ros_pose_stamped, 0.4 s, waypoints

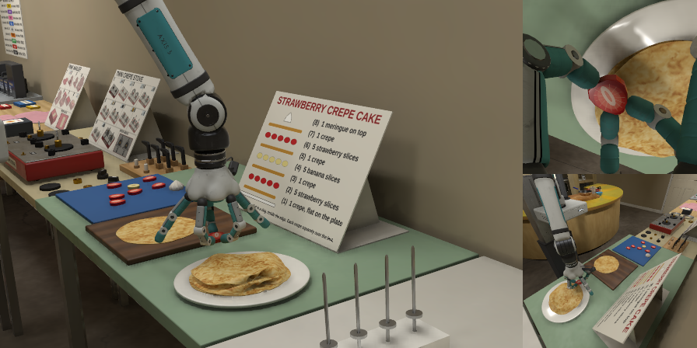R 479 -267 55, 0 1 -100, -45 -89 -1, 33, tips 0 -28 132, 106 -34 136, 13 18 132, -14 19 133, -105 -34 136. Base. Camera -313 -1355 544, 62 74 -26, 75 -65 -6
pose: {position: {x: 0.4789, y: -0.2675, z: 0.0554}, orientation: {x: -0.972, y: 0.234, z: 0.000, w: 0.003}}
gripper: {position: 0.0330}
thumb: {thumb_x: 0.0000, thumb_y: -0.0276, thumb_z: 0.1320}
index: {index_x: 0.1057, index_y: -0.0343, index_z: 0.1356}
middle: {middle_x: 0.0129, middle_y: 0.0185, middle_z: 0.1325}
ring: {ring_x: -0.0140, ring_y: 0.0188, ring_z: 0.1327}
little: {little_x: -0.1053, little_y: -0.0338, little_z: 0.1356}
base: {forward: 0.0000, left: 0.0000, turn_left: 0.000}

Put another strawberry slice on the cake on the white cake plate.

pose: {position: {x: 0.4707, y: -0.3039, z: 0.0366}, orientation: {x: -0.972, y: 0.234, z: 0.000, w: 0.001}}
gripper: {position: 0.0307}
thumb: {thumb_x: 0.0000, thumb_y: -0.0264, thumb_z: 0.1322}
index: {index_x: 0.1078, index_y: -0.0353, index_z: 0.1338}
middle: {middle_x: 0.0122, middle_y: 0.0170, middle_z: 0.1314}
ring: {ring_x: -0.0125, ring_y: 0.0186, ring_z: 0.1320}
little: {little_x: -0.1049, little_y: -0.0336, little_z: 0.1360}
